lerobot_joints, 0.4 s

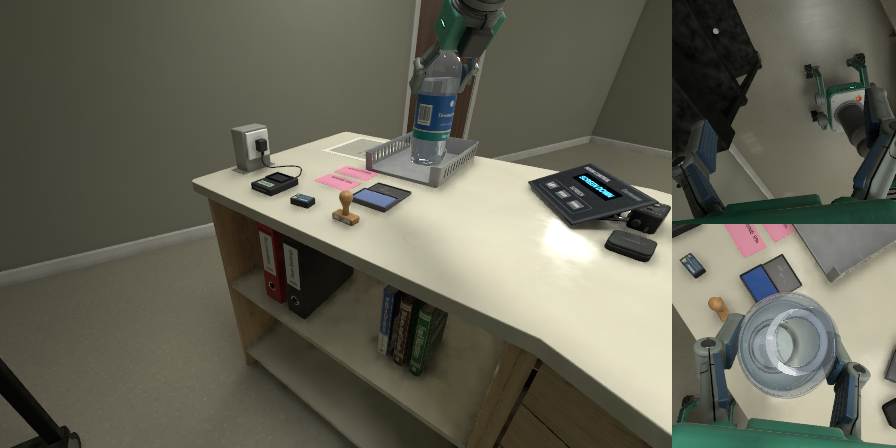R joints 165 12 -1 88 -22 -40 18, 611 -406 300, 60 -13 -79, -22 -98 0, 67. L joints 151 2 -2 71 -1 -80 -3, 563 320 240, 0 0 -100, 0 -100 0, 116. Torso joints 230. Base. Head -21 30. Camera 127 -35 358, 81 -31 -50, -35 -94 0
{"right_j1.pos": 165.2, "right_j2.pos": 11.5, "right_j3.pos": -0.6, "right_j4.pos": 87.6, "right_j5.pos": -22.2, "right_j6.pos": -40.4, "right_j7.pos": 17.6, "right_grip.pos": 58, "left_j1.pos": 151.3, "left_j2.pos": 2.3, "left_j3.pos": -2.4, "left_j4.pos": 71.1, "left_j5.pos": -0.7, "left_j6.pos": -80.0, "left_j7.pos": -3.1, "left_grip.pos": 100, "t1.pos": 229.8, "forward.pos": 0.0, "left.pos": 0.0, "turn_left.pos": 0.0, "pan.pos": -20.7, "tilt.pos": 29.9}

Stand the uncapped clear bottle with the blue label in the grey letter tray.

{"right_j1.pos": 165.8, "right_j2.pos": 11.4, "right_j3.pos": -0.6, "right_j4.pos": 88.1, "right_j5.pos": -22.2, "right_j6.pos": -40.4, "right_j7.pos": 17.7, "right_grip.pos": 52, "left_j1.pos": 151.8, "left_j2.pos": 2.4, "left_j3.pos": -2.5, "left_j4.pos": 71.7, "left_j5.pos": -0.8, "left_j6.pos": -79.8, "left_j7.pos": -3.2, "left_grip.pos": 100, "t1.pos": 229.9, "forward.pos": 109.9, "left.pos": -4.5, "turn_left.pos": 5.9, "pan.pos": -20.6, "tilt.pos": 29.9}
